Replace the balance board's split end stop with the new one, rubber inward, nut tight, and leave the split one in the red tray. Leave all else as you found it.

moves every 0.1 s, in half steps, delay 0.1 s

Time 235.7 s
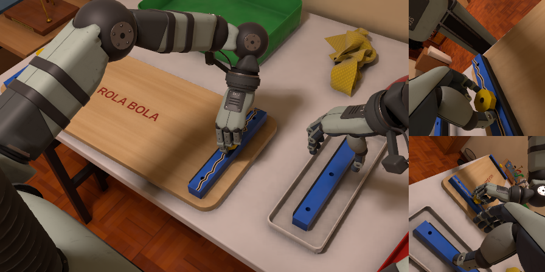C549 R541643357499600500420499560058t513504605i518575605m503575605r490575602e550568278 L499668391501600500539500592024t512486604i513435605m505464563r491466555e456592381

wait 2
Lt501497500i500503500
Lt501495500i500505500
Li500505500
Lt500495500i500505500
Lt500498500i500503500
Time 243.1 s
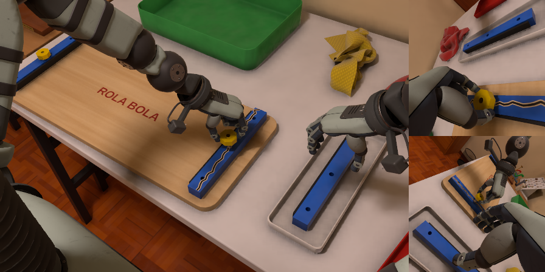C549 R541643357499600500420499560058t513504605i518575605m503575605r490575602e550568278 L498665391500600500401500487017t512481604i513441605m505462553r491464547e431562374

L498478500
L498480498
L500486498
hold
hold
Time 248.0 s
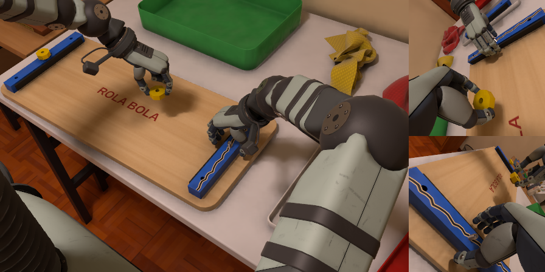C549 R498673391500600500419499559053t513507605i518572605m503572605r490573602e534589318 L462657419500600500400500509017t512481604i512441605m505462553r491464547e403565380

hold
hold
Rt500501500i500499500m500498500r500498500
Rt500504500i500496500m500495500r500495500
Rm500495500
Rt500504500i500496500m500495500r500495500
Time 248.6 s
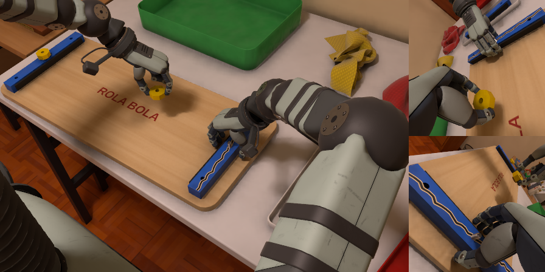C549 R498675391500600500419499559048t513509605i518570606m503569605r490570602e534589319 L462657419500600500400500509017t512481604i512441605m505462553r491464547e403565380

Rt500504500i500495500m500495500r500495500
Rt500504500i500495500m500495500r500495500
Rt500504500i500495500m500495500r500495500
Rt500504500i500494500m500495500r500495500
Rt500504500i500494500m500495500r500495500
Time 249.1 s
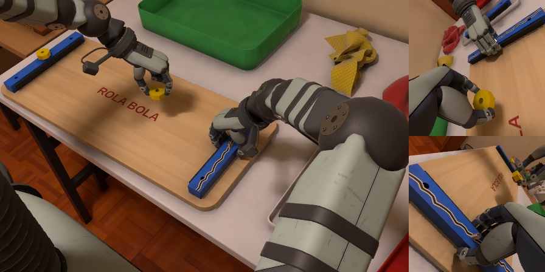C549 R498675391500600500419499559036t513514605i518564606m504562605r490563602e534589319 L462657419500600500400500509017t512481604i512441605m505462553r491464547e403565380

Rt500504500i500494500m500500499r500495500
Rt500501500i500498500m500499500r500499500
Rt501514497i500492498m500495498r500498499
Rt502527492i500485496m500491498r500496499
Rt503535486i499480493m500489496r500494498
Rt503533487
Rt503534487i499479493m500487496
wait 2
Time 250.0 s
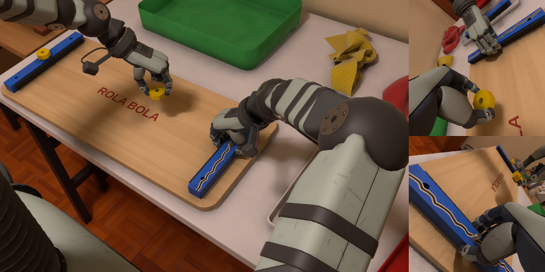C549 R498675391500600500419499559029t513518604i517559605m503560605r489560602e534589319 L462657419500600500400500509017t512481604i512441605m505462553r491464547e403565380

Rt504534486m501488496
hold
R502494498
R502490498
R500486496
R500486496
R500486496
R502486498
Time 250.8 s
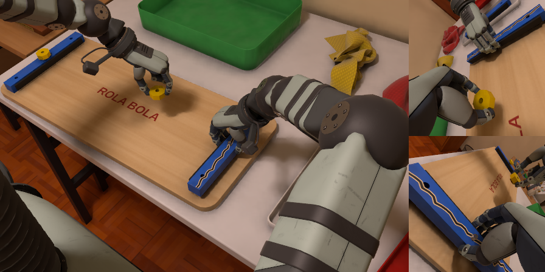C549 R498673391500600500419499559029t513518604i517559605m503560605r489560602e533588318 L462657419500600500400500509017t512481604i512441605m505462553r491464547e403565380

R502486498
R500486496
R500486496
R500486496
R500486498
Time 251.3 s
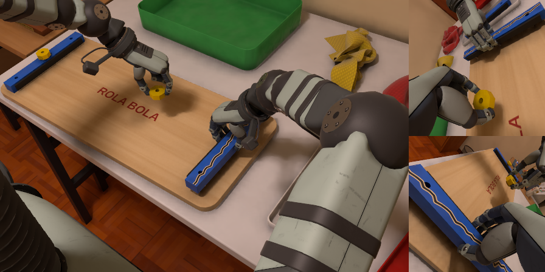C549 R498670391500600500419499559029t514518604i517560605m503559605r489559602e533586317 L462657419500600500400500509017t512481604i512441605m505462553r491464547e403565380

R500484498
R500484496
R500486496t501534486
R500488498
R500486498
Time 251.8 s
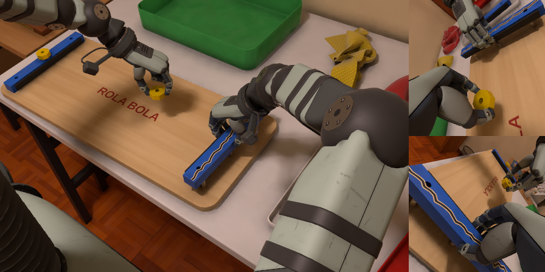C549 R498666391500600500419499559029t514518604i517560605m503559605r489559602e533584317 L462657419500600500400500509017t512481604i512441605m505462553r491464547e403565380

R500486498
R500486496
R500486498t500534486
R500488498
hold
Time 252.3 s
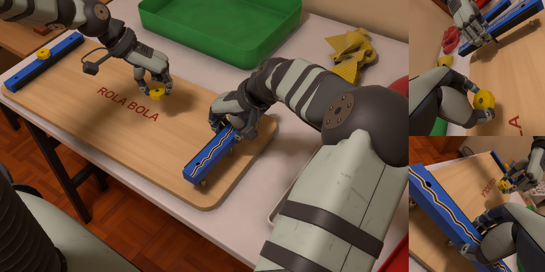C549 R498663391500600500419499559029t514518604i517560605m503559605r489559602e533582316 L462657419500600500400500509017t512481604i512441605m505462553r491464547e403565380

hold
hold
R516490486
R534484474
R552478462500502500500
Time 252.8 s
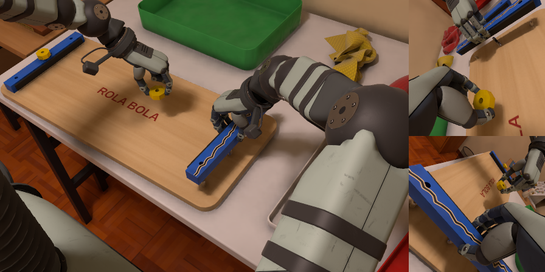C549 R501661390500600501419499559029t514518604i517559605m503559605r489559602e534581315 L462657419500600500400500509017t512481604i512441605m505462553r491464547e403565380

R566476454
R572482450498502500500
R572490450498504500500t499534487
R572494450500504500500
R572496448
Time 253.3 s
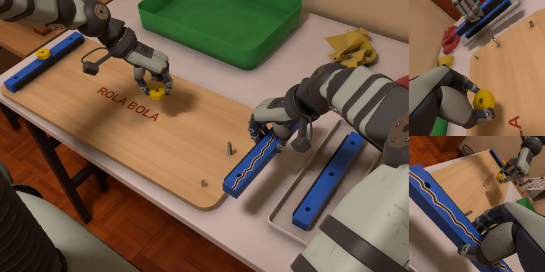C549 R519658377500600500421500561029t513518604i517559605m503559605r489559602e543576302 L462657419500600500400500509017t512481604i512441605m505462553r491464547e403565380

R574498448500502500500e536500452
R574498448500504500500
R576498448
R574498448500502500500
R574498450500504500500
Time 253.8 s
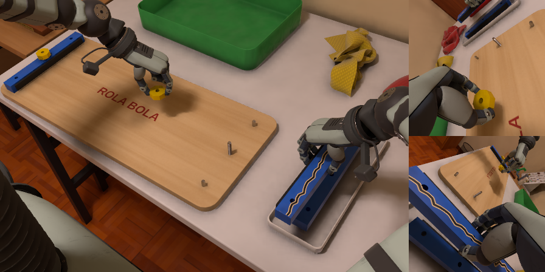C549 R540657363499600500423499563029t511518605i517559605m503559605r489560602e551575288 L462657419500600500400500509017t512481604i512441605m505462553r491464547e403565380

R574500450t502535486r501496499
R574500450
R574500450500502500500
R572502450500504500500
R570502450498504498500
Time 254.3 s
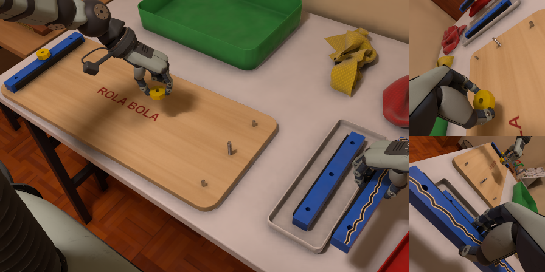C549 R560658350499600501424499565029t511518605i517559605m503559605r490560602e556576277 L462657419500600500400500509017t512481604i512441605m505462553r491464547e403565380

R568502450
R566506452500502500500
R564522454500504500500t503535486
R560536458
R548536466
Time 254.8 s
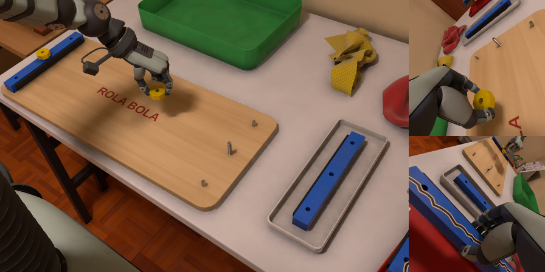C549 R579662336499600500426500568029t511518605i517559605m503559605r490560602e560580271 L462657419500600500400500509017t512481604i512441605m505462553r491464547e403565380

R534528476
R516514486
hold
R498496498500502500500
Rt504535486m500488495r500496500
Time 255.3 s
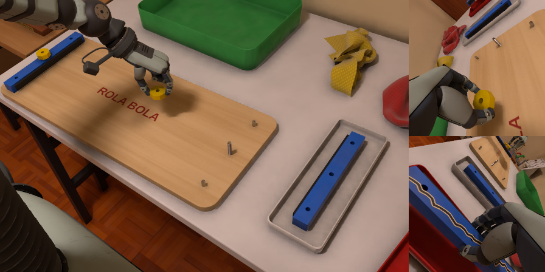C549 R586667332500600500426500568029t511518605i517559605m503559605r490560602e563585271 L462657419500600500400500509017t512481604i512441605m505462553r491464547e403565380

R498498500
R498502500 Lt502484496i502514497
R498506500500502500500
R498508500500504500500m501488496r501495499
R496510498
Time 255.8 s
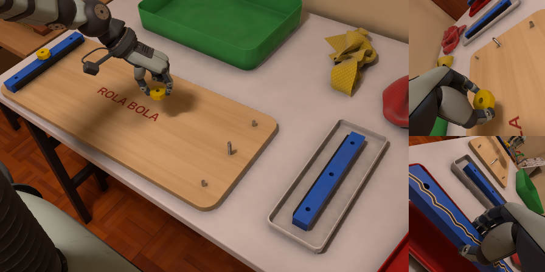C549 R586669332499600500428500569029t512518605i517559605m503559605r489559602e563586271 L462657419500600500400500509017t512481604i512440605m505462553r491464547e403565380

R496510498500502500500
R498510498500504498500
R498508500
R498508498502502500500
R498508498502502500500
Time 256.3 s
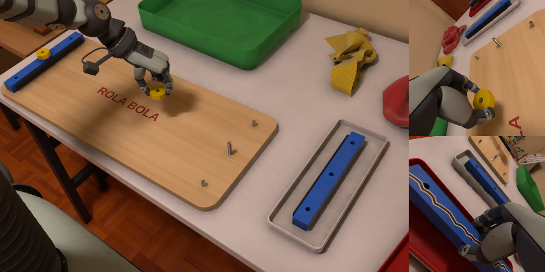C549 R585672332500600500430500571029t512518605i517559605m503559605r490559602e563587271 L462657419500600500400500509017t512481604i512440605m505462553r491464547e403565380

R498510498500502500500
R498510500
R498508500
R498508498
R498508498
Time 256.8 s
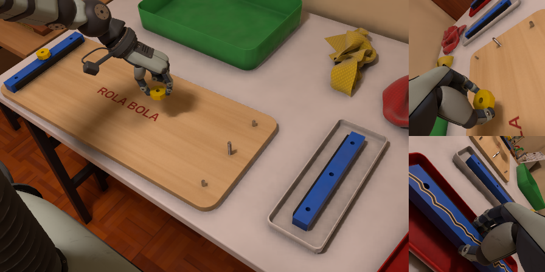C549 R585675332500600500430500572029t512518605i517559605m503559605r490559602e564589271 L462657419500600500400500509017t512481604i512440605m505462553r491464547e403565380

R500508498
R500506498
R498504498
R496504498
R496504498
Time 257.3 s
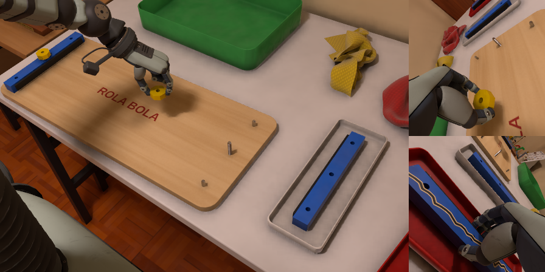C549 R585678332500600500430500572029t512518605i517559605m503559605r490559602e564590272 L462657419500600500400500509017t512481604i512440605m505462553r491464547e403565380

R498504498
R498504498
R498498498
hold
hold
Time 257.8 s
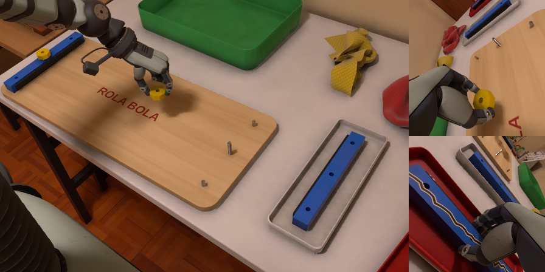C549 R585678332500600500430500572029t512518605i517559605m503559605r490559602e565591272 L462657419500600500400500509017t512481604i512440605m505462553r491464547e403565380

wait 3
Rt503527491i500484495m500491497r500497499
Rt501510498i500495499m500497499r500499500
Rt500499500i500501500m500501500r500501500
hold
Ri500501500m500501500r500501500
Rt500500499i500501500m500501500r500501500
Rt500498500i500503500m500503500r500503500
Rt500494500i500507500m500506500r500506500
Rt500492500i500509500m500509500r500509500
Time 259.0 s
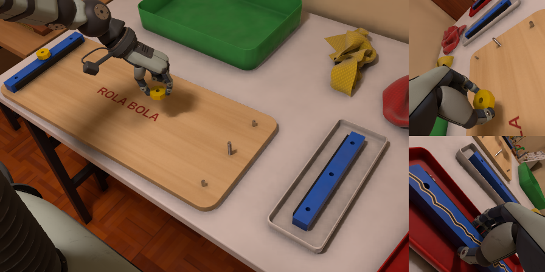C549 R585678332500600500430500572035t513514604i517562606m503562605r490561602e565590272 L462657419500600500400500509017t512481604i512440605m505462553r491464547e403565380

Rt500494500m500508500r500508500
Rt500497500m500504500
Ri500501500
Rt500501500
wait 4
R498498500
R496498500
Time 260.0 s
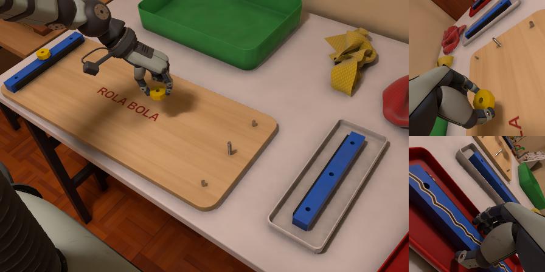C549 R585678332500600500430500572050t513508605i517570606m503570605r490571602e565590272 L462657419500600500400500509017t512481604i512440605m505462553r491464547e403565380

hold
hold
hold
R500480498
R500460498
R496446502
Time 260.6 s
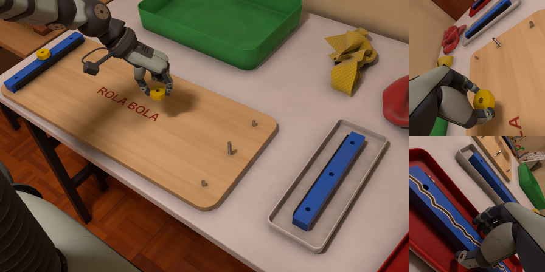C549 R585677332500600500430500572050t513508605i517570606m503570605r490571602e564589271 L462657419500600500400500509017t512481604i512440605m505462553r491464547e403565380

R490442508500498500500
R472450528500496500500
R452462548500494500500
R444478556500492500500
R444492554500492500500
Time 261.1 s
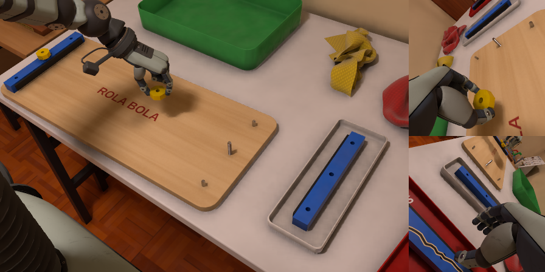C549 R579663339500600500428500570050t513508605i517570606m503570605r490571602e561582272 L462657419500600500400500509017t512481604i512440605m505462553r491464547e403565380

R444498552500492500500
R444498552500492500500 Lt500485496
R444498552502492500500
R444500552502492500500
R444502552500494500500
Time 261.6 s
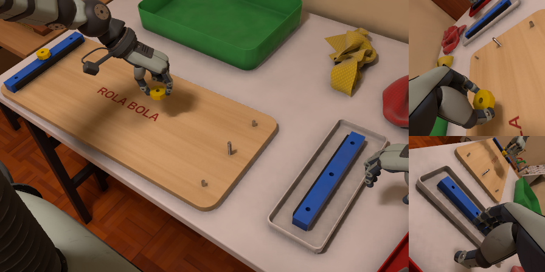C549 R564662354500600500423500564050t513508605i517570606m503570605r490571602e557580283 L462657419500600500400500509017t512480604i512440605m505462553r491464547e403565380

R446502552500494500500
R450508552
R456512550
R464518538
R476520524
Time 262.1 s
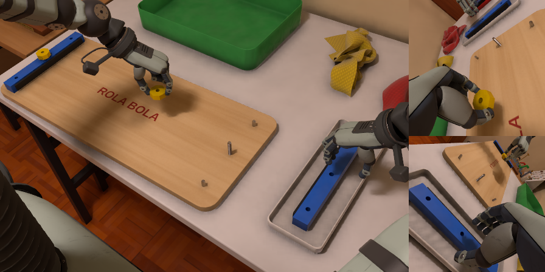C549 R550665369500600500420500561050t513508605i517570606m503570605r490571602e553583295 L462657419500600500400500509017t511480604i512440605m505462553r491464547e403565380

R488512510
hold
R500498498
hold
Lt502485496
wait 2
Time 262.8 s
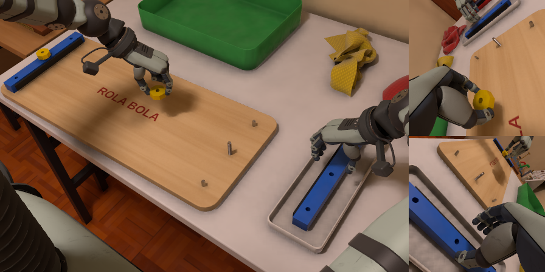C549 R547667373500600500420500561050t513508605i517570606m503570605r490571602e552585299 L462657419500600500400500509017t511480604i512440605m505462553r491464547e403565380

R502498496
hold
hold
hold
R498506498
R498514498
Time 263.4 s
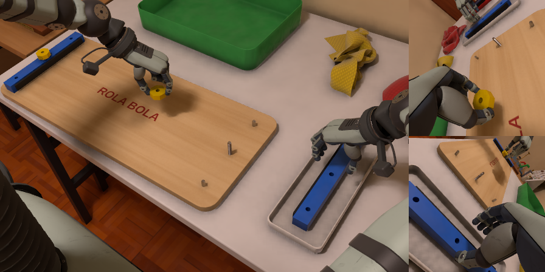C549 R547667373500600500421500561050t513508605i517570606m503570605r490571602e552585299 L462657419500600500400500509017t511480604i512440605m505462553r491464547e403565380

R498522498
R498530498
R498532498
R498530498
R498524496
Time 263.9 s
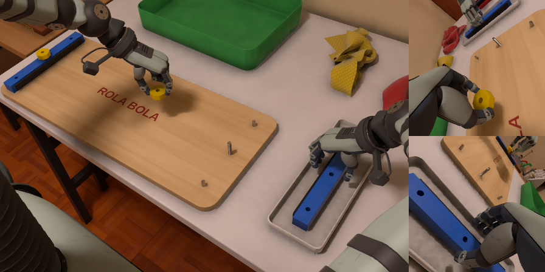C549 R547674373500600500421500561050t513508605i517570606m503570605r490571602e552589301 L462657419500600500400500509017t511480604i512440605m505462553r491464547e403565380

R500516496e506516500
hold
R500500498
hold
Rt500503500i500497500m500496500r500497500
Rt500505500i500496500m500495500r500495500
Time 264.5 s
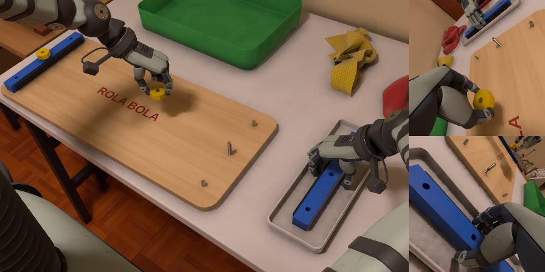C549 R547678373500600500420500561050t513508605i517570606m503570605r490571602e553592301 L462657419500600500400500509017t511480604i512440605m505462553r491464547e403565380

Ri500496500m500495500
Rt500504500i500495500m500495500r500495500 Lt503485496
Rt500504500i500495500m500495500r500495500
Rt500504500i500494500m500495500r500495500
Rt500504500i500494500m500495500r500494500
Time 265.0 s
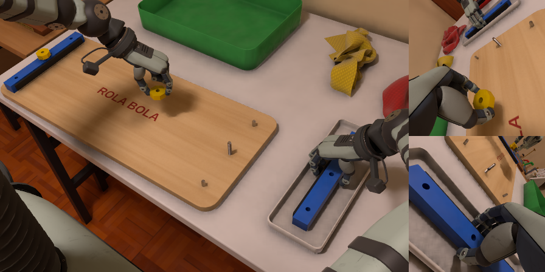C549 R547678373500600500421500561037t513514605i517564606m503563605r490564602e553592301 L462657419500600500400500509017t513480604i512440605m505462553r491464547e403565380

Rt500504500i500494500m500499500r500494500
Rt500501500i500498500m500499500r500494500
Rt501516497i500492498m500496499r500497499
Rt503531490i500484495m501491497r500495498
Rt504540483i499479492m501489495r500494498
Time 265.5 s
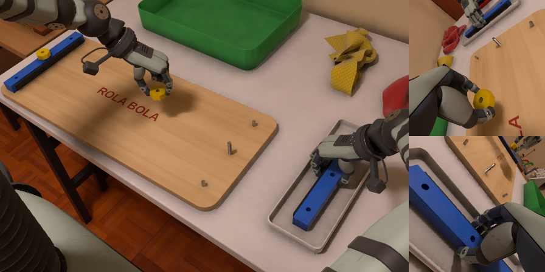C549 R547678373500600500420500561032t513515605i517559606m503560606r490559603e553592301 L462657419500600500400500509017t513480604i512440605m505462553r491464547e403565380

Rt504538484
Rt503539483i499477492m500488496
hold
Rt502538483 Lt500485496
Ri501476491
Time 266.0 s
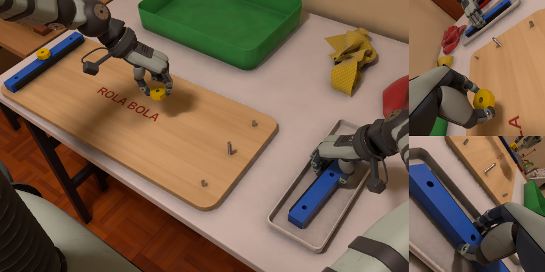C549 R547678373500600500420500561028t514518604i516559605m503559605r489558602e553592301 L462657419500600500400500509017t513480604i512440605m505462553r491464547e403565380

R500492498
R500480498
R500466498
R498454498
R492450498
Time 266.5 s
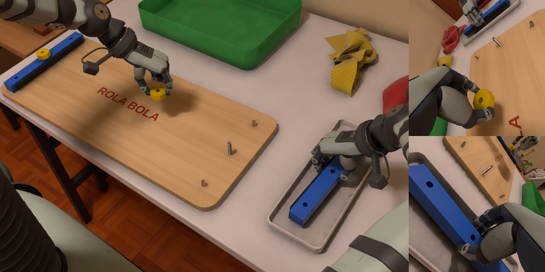C549 R547674373500600500421500561028t514518604i517559605m503559605r489558602e553589300 L462657419500600500400500509017t512480604i512440606m505462553r491464547e403565380

R482450502t501538483
R468456508500498500500
R456464514500496500500
R454474516500496500500
R454484516502496500500
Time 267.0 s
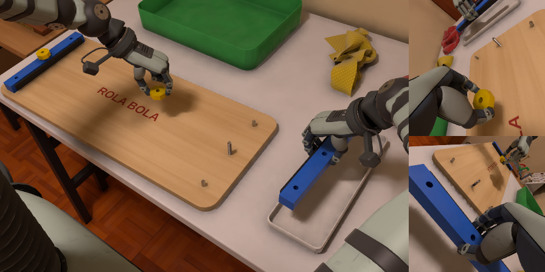C549 R540663375500600500420500560028t514518605i517559605m503559605r489558602e550582299 L462657419500600500400500509017t512480604i512440606m505462553r491464547e403565380

R454492514502496500500
R452494516500496500500t500538483
R450496516500496500500
R448496516500496500500
R448494516500496500500
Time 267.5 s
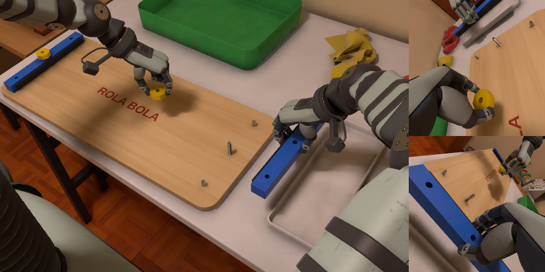C549 R527660380500600500417500556029t513518604i517559605m503559605r489558602e544580304 L462657419500600500400500509017t512480604i512440606m505462553r491464547e403565380

R448496516502496500500
R448496516502496500500
R448496516500496500500
R450496516500496500500
R450498514
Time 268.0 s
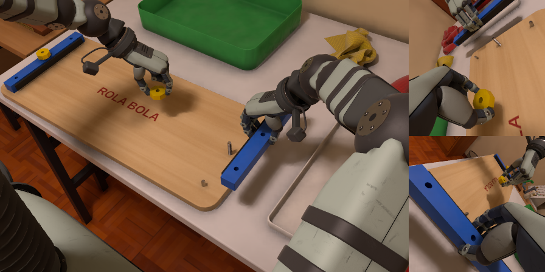C549 R513660386500600500415500553029t513518604i517559605m503559605r489558602e538580310 L462657419500600500400500509017t512480604i512440606m505462553r491464547e403565380

R452500514
R454506514e484518522
R462512510
R472514506
R482512502
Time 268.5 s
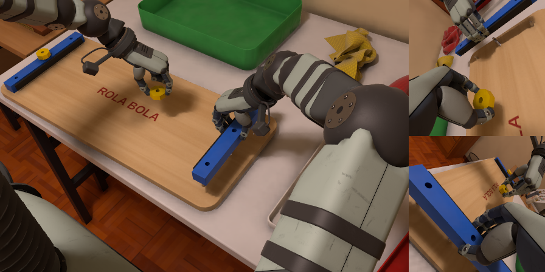C549 R500662390500600500415500552029t513518604i517559605m503559605r489559602e533582316 L462657419500600500400500509017t512480604i512440606m505462553r491464547e403565380

hold
R500498498502498500500
Rt500538483
R502498498500500500500
hold
